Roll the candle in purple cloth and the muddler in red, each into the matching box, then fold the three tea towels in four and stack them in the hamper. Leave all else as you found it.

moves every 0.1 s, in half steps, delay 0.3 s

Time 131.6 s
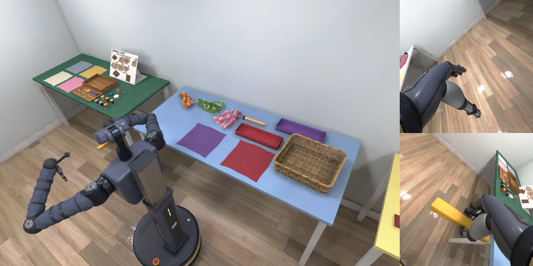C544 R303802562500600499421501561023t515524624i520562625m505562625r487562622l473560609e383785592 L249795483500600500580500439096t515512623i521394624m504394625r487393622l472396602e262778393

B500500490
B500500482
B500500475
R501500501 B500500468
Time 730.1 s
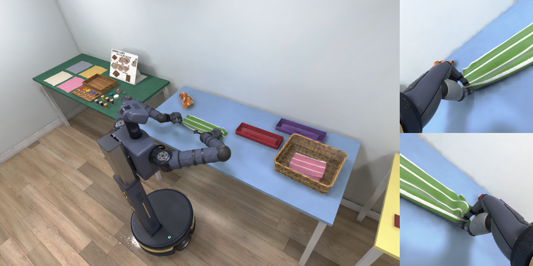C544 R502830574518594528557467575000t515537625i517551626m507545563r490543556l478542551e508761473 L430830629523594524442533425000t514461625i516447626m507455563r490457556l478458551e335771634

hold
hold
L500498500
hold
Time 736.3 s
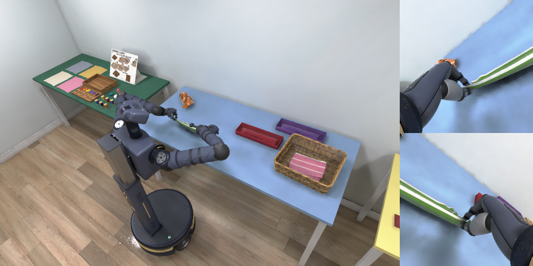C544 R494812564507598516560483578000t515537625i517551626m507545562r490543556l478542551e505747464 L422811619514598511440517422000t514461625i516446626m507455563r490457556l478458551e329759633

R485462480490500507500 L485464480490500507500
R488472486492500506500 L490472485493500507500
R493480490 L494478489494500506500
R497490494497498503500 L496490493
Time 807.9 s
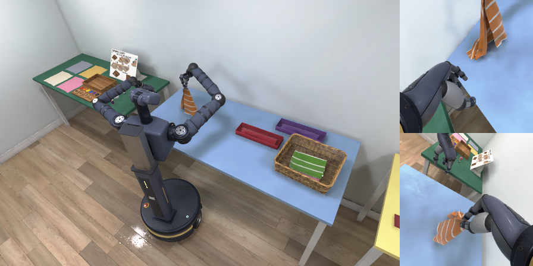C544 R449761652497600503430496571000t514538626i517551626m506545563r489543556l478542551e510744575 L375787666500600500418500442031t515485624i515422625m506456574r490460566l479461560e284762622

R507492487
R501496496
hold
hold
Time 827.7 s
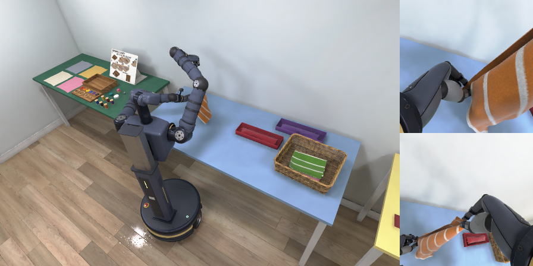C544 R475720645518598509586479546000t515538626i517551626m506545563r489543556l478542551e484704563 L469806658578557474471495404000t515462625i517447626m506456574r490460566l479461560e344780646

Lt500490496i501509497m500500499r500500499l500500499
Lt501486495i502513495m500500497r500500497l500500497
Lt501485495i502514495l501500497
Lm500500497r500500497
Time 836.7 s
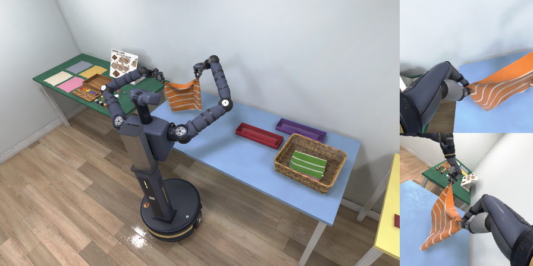C544 R476736640479596518425472560000t513538626i517551625m506545563r489543556l478542551e520741556 L406758669533594499466511406000t513460625i517449625m507455563r490457556l478458551e306741633

R500534497500476503500 L473478496506500508500
R500532497500478503500 L476482496506498508500
R501528499501482501500 L480486498504498507500
R501522499500486500500 L484488499503500506500
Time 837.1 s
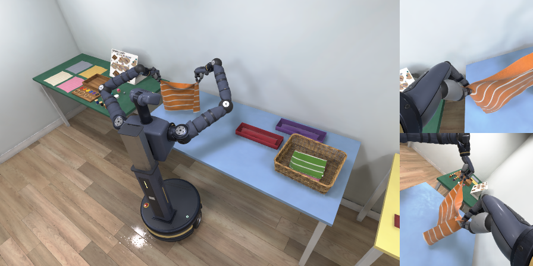C544 R476744640474596513415470543000t513538626i517551625m506545563r489543556l478542551e520746560 L399752668526597504466513407000t513460625i517449625m507455563r490457556l478458551e303738630

R500512497500492500500
L496498499
hold
hold
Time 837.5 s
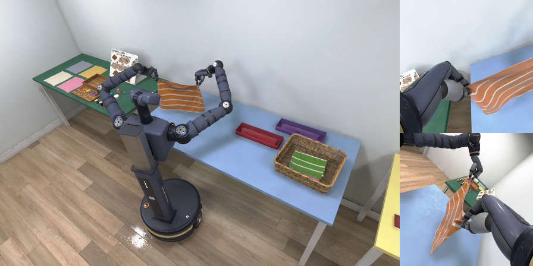C544 R476750639471595510410470532000t513538625i517551625m506545563r489543556l478542551e520750562 L395750668521597507466514407000t513460625i517449625m507455563r490457556l478458551e302736629

hold
hold
R500500500
hold
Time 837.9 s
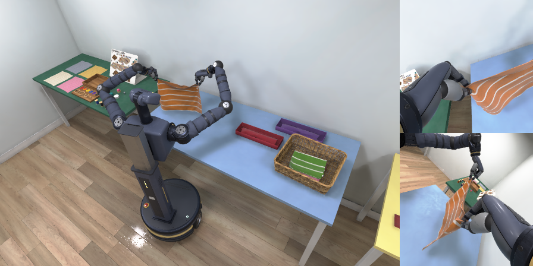C544 R476750639471595510410469532000t512538625i517551625m506545563r489543556l478542551e520751562 L395750668521597507466514407000t513460625i517449625m507455563r490457556l478458551e302736628

hold
hold
hold
hold
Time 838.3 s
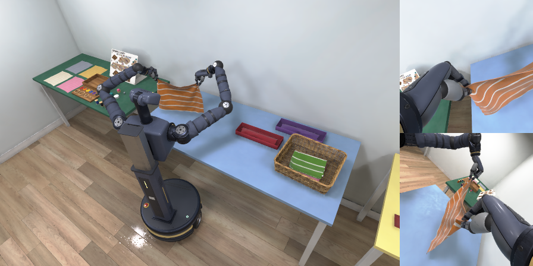C544 R476750639471595510410469532000t512538625i517551625m506545563r489543556l478542551e520751562 L395750668521597507466514407000t513460625i517449625m507455563r490457556l478458551e302736628

hold
hold
hold
hold
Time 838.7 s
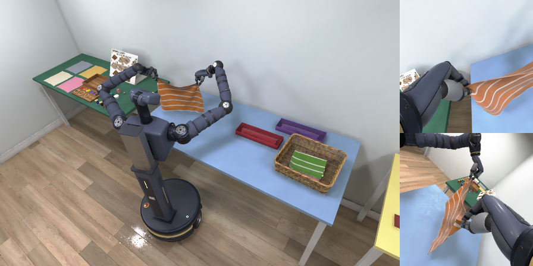C544 R476750639471595510410469532000t512538625i517551625m506545563r489543556l478542551e520751562 L395750668521597507466514407000t513460625i517449625m507455563r490457556l478458551e302736628

hold
hold
hold
hold
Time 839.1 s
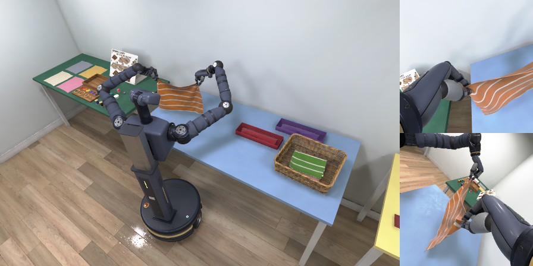C544 R476750639471595510410469532000t512538625i517551625m506545563r489543556l478542551e520751562 L395750668521597507466514407000t513460625i517449625m507455563r490457556l478458551e302736628

hold
hold
hold
hold
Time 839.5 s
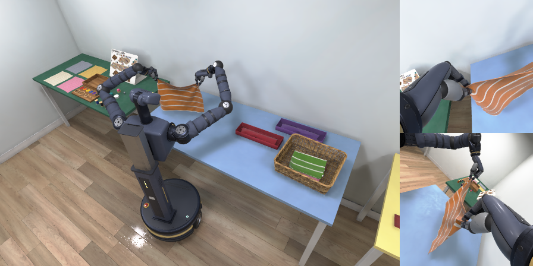C544 R476750639471595510410469532000t512538625i517551625m506545563r489543556l478542551e520751562 L395750668521597507466514407000t513460625i517449625m507455563r490457556l478458551e302736628

hold
hold
hold
hold
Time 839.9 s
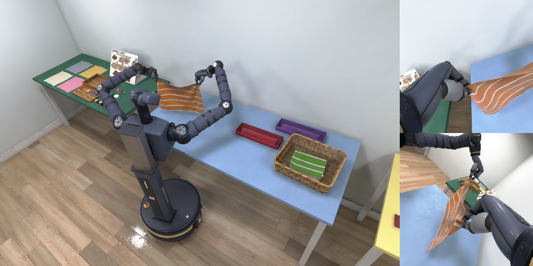C544 R476750639471595510410469532000t512538625i517551625m506545563r489543556l478542551e520751562 L395750668521597507466514407000t513460625i517449625m507455563r490457556l478458551e302736628

hold
hold
hold
hold
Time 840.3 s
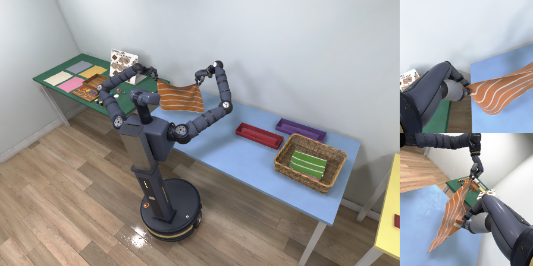C544 R476750639471595510410469532000t512538625i517551625m506545563r489543556l478542551e520751562 L395750668521597507466514407000t513460625i517449625m507455563r490457556l478458551e302736628

hold
hold
hold
Rt504515495
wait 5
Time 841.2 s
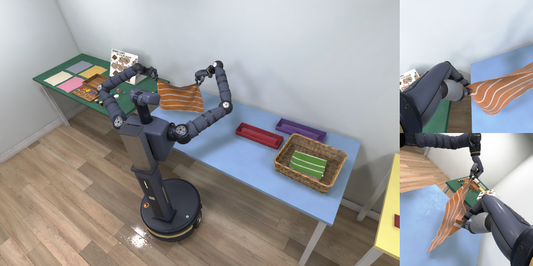C544 R476750639471595510410469532000t512539625i517551625m506545563r489543556l478542551e520751562 L395750668521597507466514407000t513460625i517449625m507455563r490457556l478458551e302736628

hold
hold
hold
hold
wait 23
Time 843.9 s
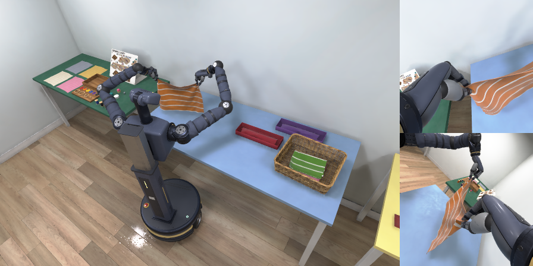C544 R476750639471595510410469532000t512539625i517551625m506545563r489543556l478542551e520751562 L395750668521597507466514407000t513460625i517449625m507455563r490457556l478458551e302736628

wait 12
R501500499503496497500
R501500499507490496500 L500498500497500500500
R501500499508486494500 L500498500496500499500
R503500497510484493500e496492504 L500500500496500499500
R503500497513480493500 L499500501496500499500
R503498497515476490500 L500500500494500500500
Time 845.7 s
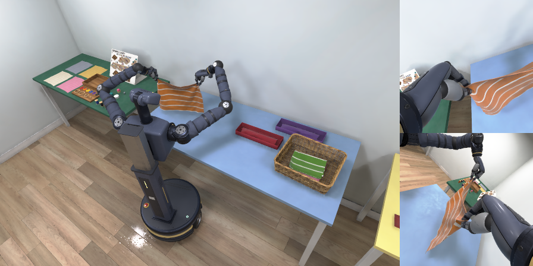C544 R476750639472595512409470528000t512539625i517551625m506545563r489543556l478542551e520751563 L395750668521598507466514407000t513460625i517449626m507455563r490457556l478458551e302736629

R503500497515474490500 L500500500493500499500
R506500497517474488500 L501500501494500497500
R506500497517474488500 L499500501494500497500
R504500496518472490500 L500498500493500499500
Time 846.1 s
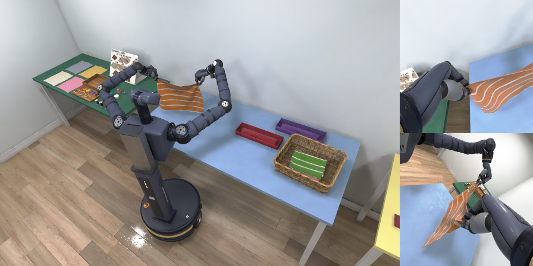C544 R477750639476596517404474512000t512539625i517551625m506545563r489543556l478542551e519749565 L395750668522598503466510406000t513460625i517449626m507455563r490457556l478458551e302736629

R504500496518472490500 L500498500494500500500
R504500496517474488500 L501500501494500500500
R504500496517476488500 L501500501493500499500
R504500496515476490500e496490501 L499500501494500497500
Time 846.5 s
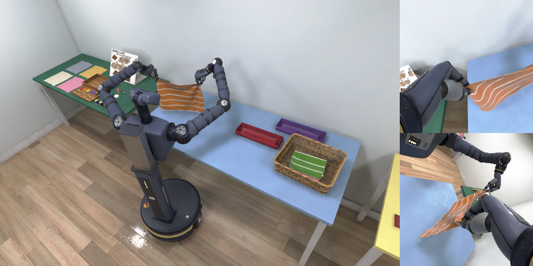C544 R478750638480595525402482489000t511539625i517551625m506545563r489543556l478542551e517749567 L395750668523597498467506406000t513460625i517449626m507455563r490457556l478458551e302736629

R504500496513478490500 L499500499496500499500
R503500497511482491500 L499500499496500499500
R503500497508486494500
R503500500507488496500 L501500501497500500500
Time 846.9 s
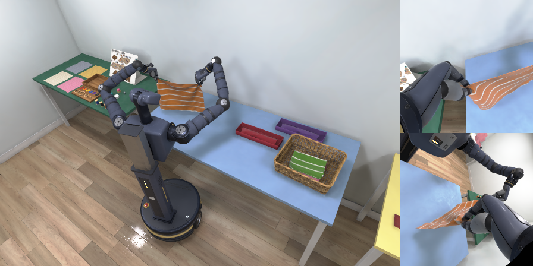C544 R479750638482593533405492469000t511539625i517551625m506545563r489543556l478542551e516748568 L395750668524597494467502406000t513460625i517449626m507455563r490457556l478458551e303737630

hold
R500500500
hold
hold
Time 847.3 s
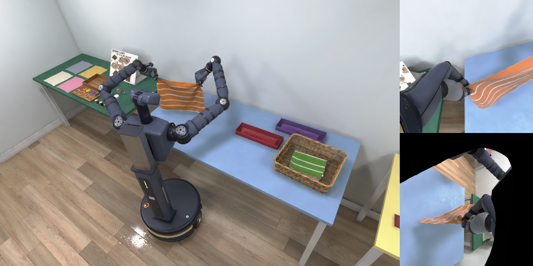C544 R480750638482591537409500458000t511539625i517551625m506545563r489543556l478542551e515747569 L395750668524597492467500406000t513460625i517449626m507455563r490457556l478458551e303737630

hold
hold
hold
hold
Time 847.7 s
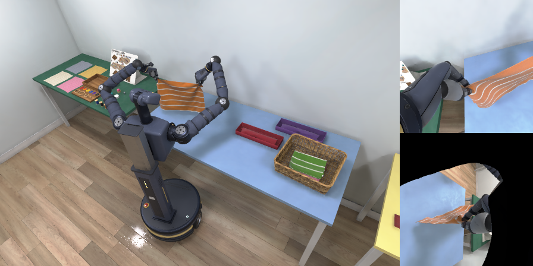C544 R480750638482591538409500458000t511539625i517551625m506545563r489543556l478542551e515747569 L395750668524597491467500406000t513460625i517449626m507455563r490457556l478458551e304737630

hold
hold
hold
hold
